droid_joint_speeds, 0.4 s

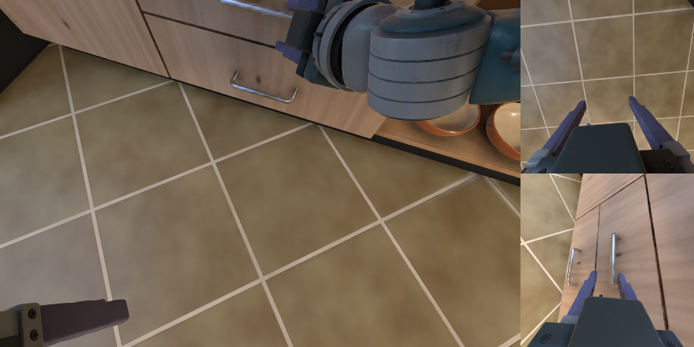R joints 19 37 -64 95 -31 -55 28, 423 -190 402, 86 -9 -50, 41 -47 78, 38. L joints -2 26 -36 132 21 -112 48, 181 137 408, 0 0 -100, 0 -100 0, 80. Torso joints 177. Camera 153 -24 638, 36 -16 -92, -41 -91 0

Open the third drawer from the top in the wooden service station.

[0.05, -0.11, -0.04, -0.43, -0.57, 0.37, 0.26, 0.56, 0.00, 0.00, 0.00, 0.00, 0.00, 0.00, 0.00, 0.00, 0.000]
